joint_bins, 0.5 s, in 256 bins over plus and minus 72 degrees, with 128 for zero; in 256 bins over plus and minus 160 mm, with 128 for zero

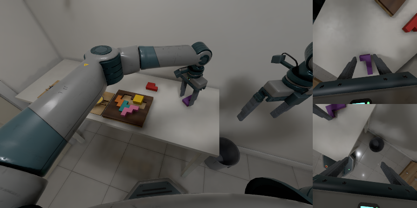R joints 86 88 -76 138 -83 96 -129, 358 -429 148, 0 0 -100, 0 -100 0, 128. L joints 85 -12 -93 71 86 -86 -161, 554 -215 44, 0 0 -100, 90 43 0, 65. Torso joints 628. Camera 129 -11 566, 61 -6 -79, -10 -100 0

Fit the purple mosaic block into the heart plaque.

128 128 128 128 128 128 128 255 127 128 125 127 128 131 127 130 129
